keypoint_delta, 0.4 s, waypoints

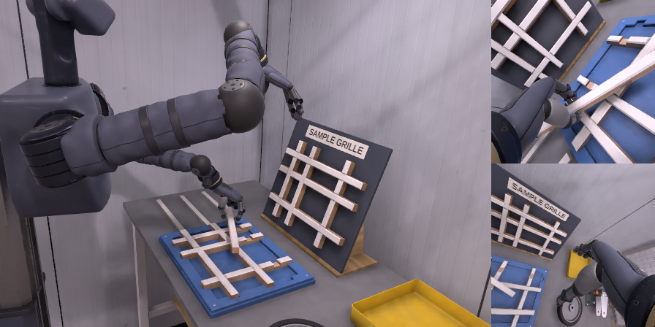R 82 219 1036, 0 100 0, 97 0 26, 96, tips 15 -12 123, 21 106 124, 4 106 125, -13 107 122, -28 104 102. L -29 643 1265, 1 100 0, -99 1 -11, 17, tips 15 -30 124, 24 -62 125, 6 -62 125, -10 -43 56, -22 -42 51. Camera 712, 1 33 95, 100 -3 0

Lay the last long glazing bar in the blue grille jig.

R501501499499499500499499500 L573507425518499499483499509t501484495i499508498m500507497r500500500l500500500
